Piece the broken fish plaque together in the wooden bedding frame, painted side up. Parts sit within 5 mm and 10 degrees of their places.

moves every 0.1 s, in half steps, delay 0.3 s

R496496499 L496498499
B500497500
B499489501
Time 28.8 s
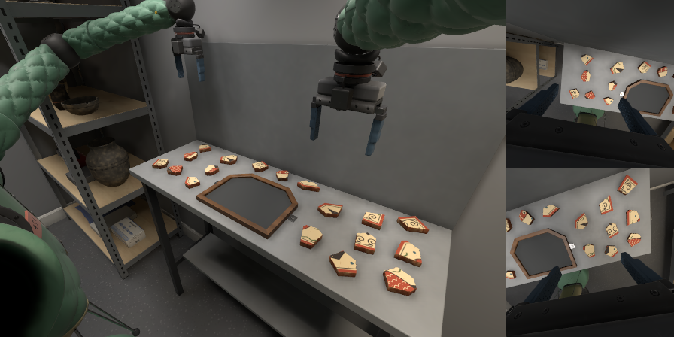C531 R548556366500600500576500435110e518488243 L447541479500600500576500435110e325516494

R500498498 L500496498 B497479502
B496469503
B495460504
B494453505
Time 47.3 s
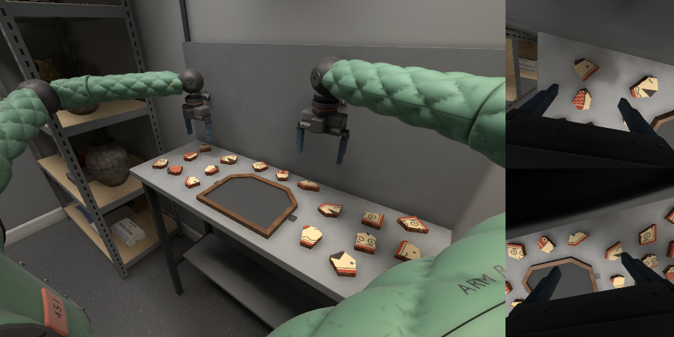C531 R549583403500600499578500438110e585527282 L446598479500600500578500438110e323547451

L454496400e457504483
L460496412e464504485
L471498431
L482498457
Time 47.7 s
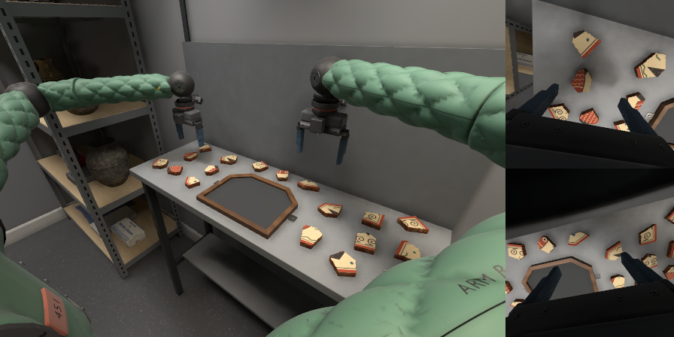C531 R548583403500600499578500438110e585528282 L439598465500600500578500438110e314548447

L491496479
L498496490
hold
hold
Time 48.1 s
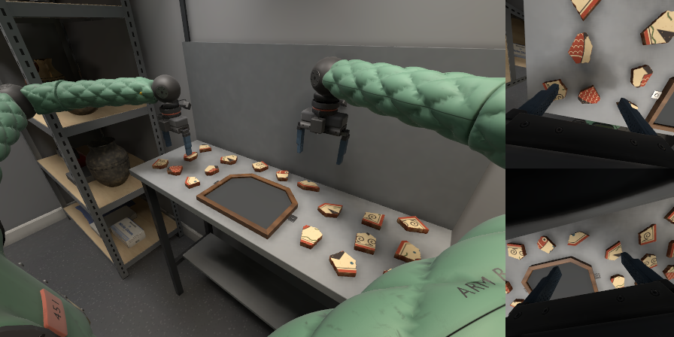C531 R549583403500600499578500438110e585528282 L432598450500600501578500438110e306549444

L500496498
hold
hold
hold
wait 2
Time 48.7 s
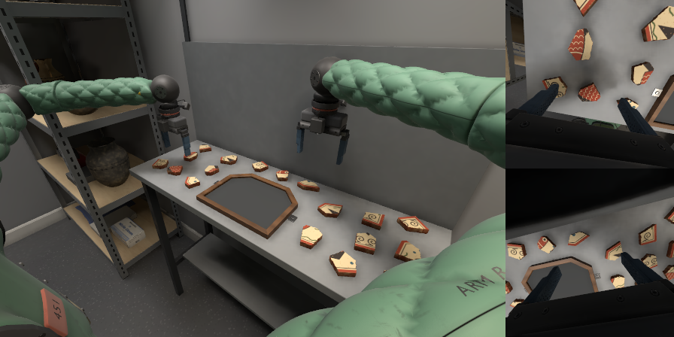C531 R548583403500600499578499438110e585528282 L432598450500600500578500438110e306549444

R504498489500504500500 L509496496
R509498476502510500460 L525496491500500500460
R521498444502524500460 L556496484500502500460
R531496416500538500460e516502431 L585496477500502500460e592482535
R541496395500550500471e517502408 L609496472500502500464e615476538
R541496389500554500500e515508400 L616496470e625480536
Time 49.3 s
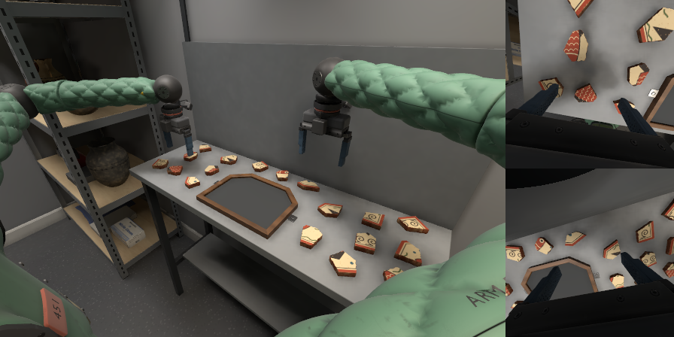C531 R550583400500600500575500433107e586528279 L436598449500600500578500438110e308549445

R541496387500554500500e512514397 L618498470e628486531
R540496385500556500500e509518392 L618498470e633488526
R542498384500556500500e505522390 L620496470502502498500e635486518
R542504384498556500500e500528396 L619496472
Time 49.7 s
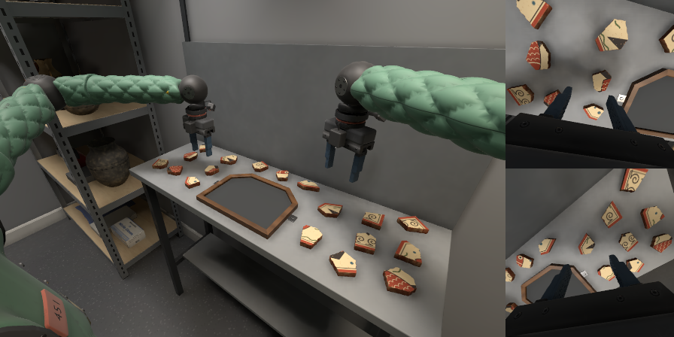C531 R558583378500600500545500411067e589528258 L459597443500600499578500437064e329544452

R542528382498556500500e497540392 L621498472
R541558387500554500500e495556391 L619500472500502500500
R539588395500552500500e491562402 L619512472
R535602406500546500500 L617526472
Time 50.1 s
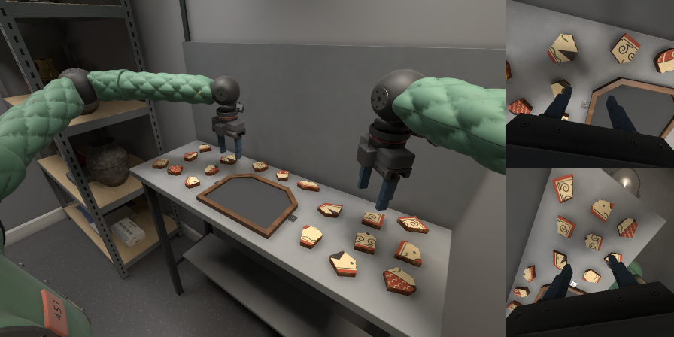C531 R567584353500600500504500400067e590533232 L485598437500600500577500436064e356540456

R523586429500534500500 L609538474502502498500
R513558454498522498500 L596544479
R503528477498512498500 L568538485
R498510492 L545528490
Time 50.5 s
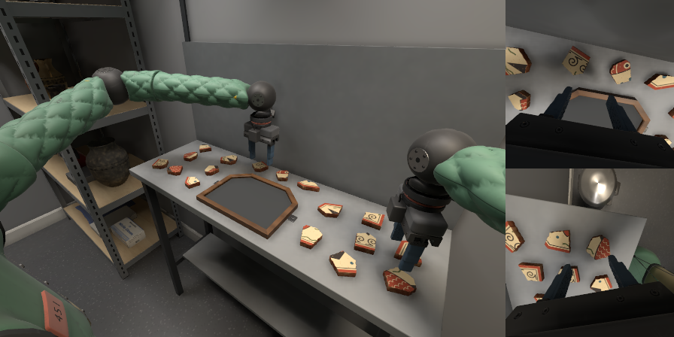C531 R575601333500600500472500404067e587546207 L508601431499600500577500436064e384540455

L520512496
L506502499
L498496500
hold
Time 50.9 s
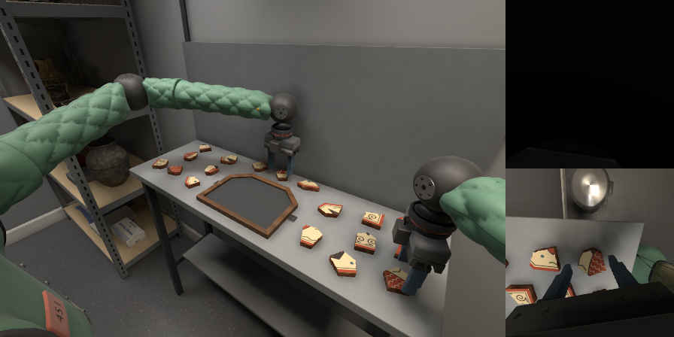C531 R577610327500600499461499408067e586551201 L525610427500600500576500435064e400544452

hold
hold
hold
hold
R496496501 L496498501
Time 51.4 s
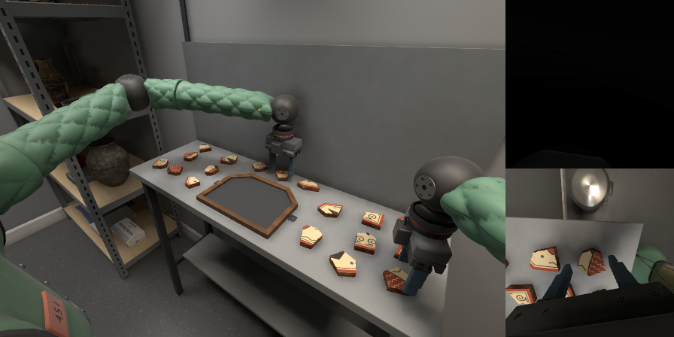C531 R577610326500600499461499408067e586551201 L526610427500600500576500435064e401545452

R495494503 L495498503
hold
R496496501 L494496501
hold
hold
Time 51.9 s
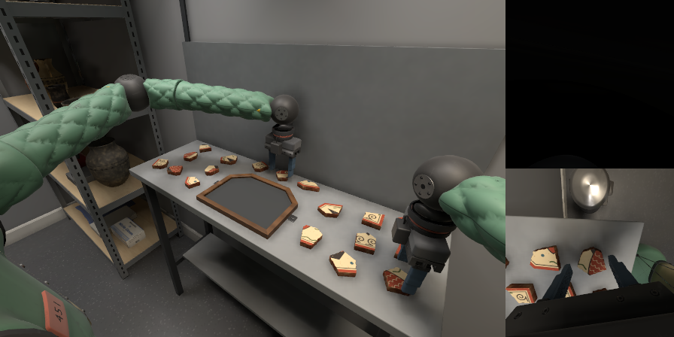C531 R577610327500600499461499408067e586550201 L525610427500600500576500435064e401545452

R498500498 L498502498
R498504498 L498506498
R498512500 L498512500
R496516501 L498514500
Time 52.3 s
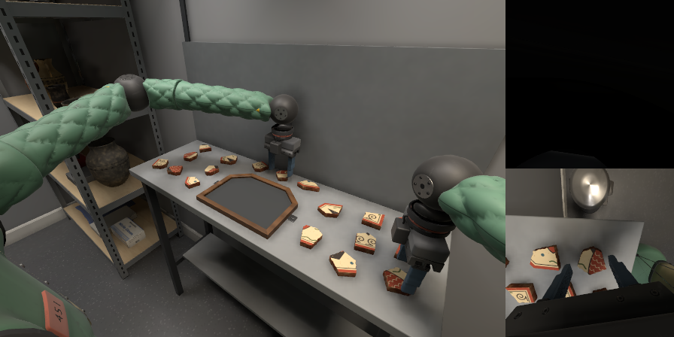C531 R577610327500600499461499408067e586550202 L525610428500600500576500435064e400545452

R496516499 L498516498e514508497
R498514498e504498509 L498514498e514510497
R498510498 L498510498500502500500e512516499
R498502500 L498506500e512514499
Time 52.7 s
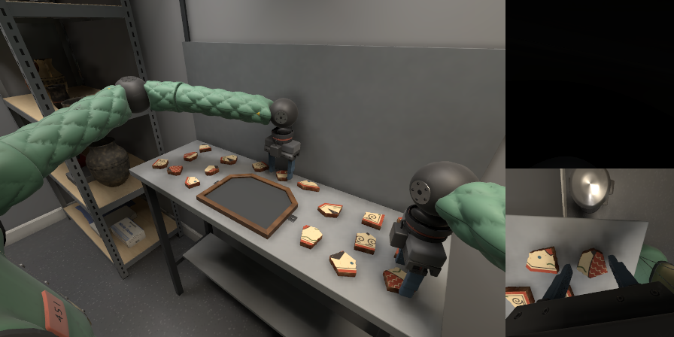C531 R577613327500600499462499408067e586551202 L525613428500600500576500435064e401546452

R498500500 Le512506497
hold
hold
hold
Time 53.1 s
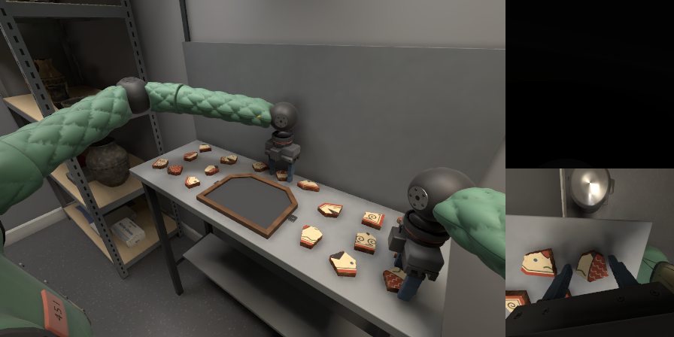C531 R577615327500600499461499408067e586551202 L525615428500600500575500434064e401547452

hold
R496496499502500500460 L496498499500500500460
R496496499500500500460 L496498499500500500460
R498496498500500500460 L498496498500500500460
L498496500500500500490
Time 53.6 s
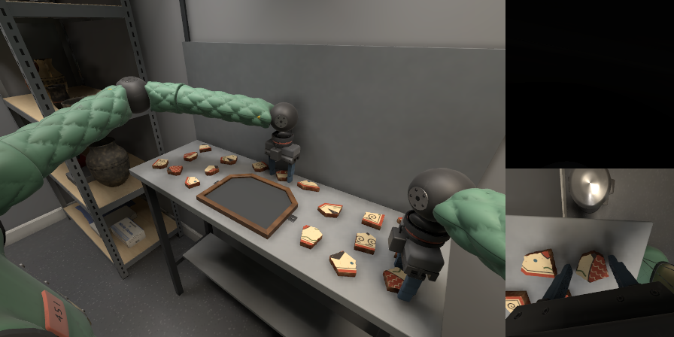C531 R577615327500600499461499408067e586551202 L525615428500600500575500434064e401547452

R498498500500500500490 L498496500500500500490
R498498500500500500490 L498496500500500500490
R498496500500500500490
R498490498 L498488498
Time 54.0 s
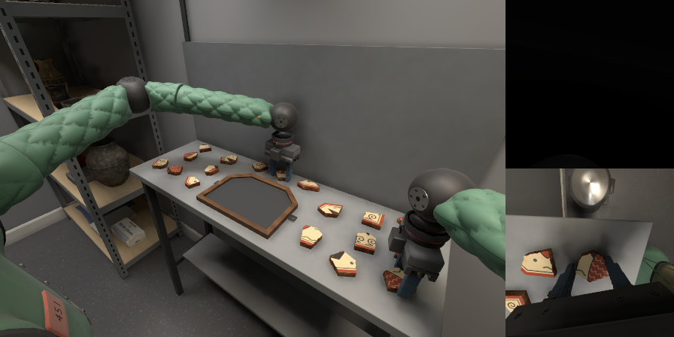C531 R577615327500600500462500408054e586551201 L525616428500600500575500434051e401547452

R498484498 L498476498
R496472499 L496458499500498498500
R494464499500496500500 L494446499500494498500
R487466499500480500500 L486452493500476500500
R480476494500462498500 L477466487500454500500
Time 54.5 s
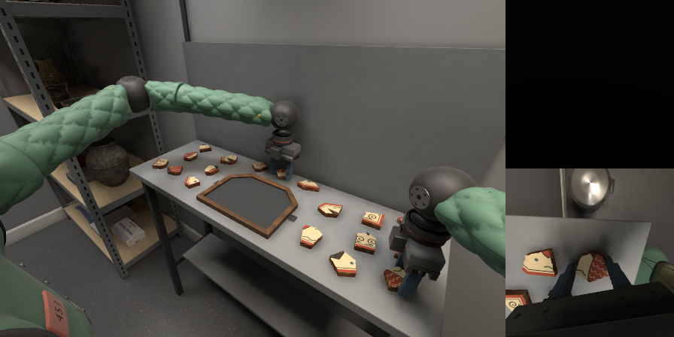C531 R577614327500600499462499408054e586551201 L525614428500600500575500434051e401546452

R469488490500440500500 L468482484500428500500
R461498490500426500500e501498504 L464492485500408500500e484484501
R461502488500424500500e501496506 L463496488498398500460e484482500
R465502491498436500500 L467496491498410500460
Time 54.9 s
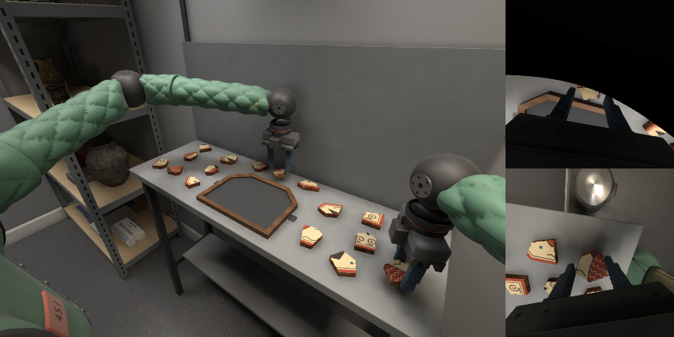C531 R575608327500600500476500403054e586550201 L523605426500600500586500450052e398541452

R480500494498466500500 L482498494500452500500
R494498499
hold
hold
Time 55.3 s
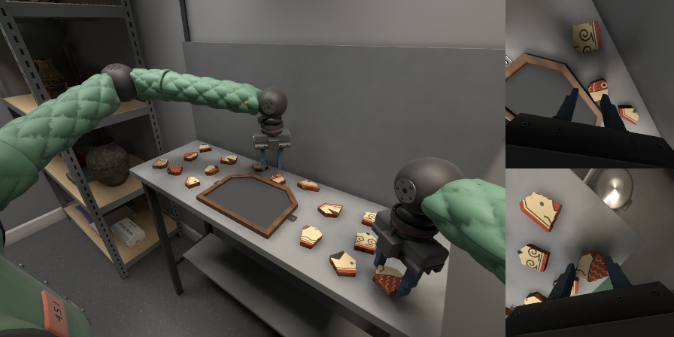C531 R567609324500600500528499404054e585550200 L516604424500600500599500516040e392537452

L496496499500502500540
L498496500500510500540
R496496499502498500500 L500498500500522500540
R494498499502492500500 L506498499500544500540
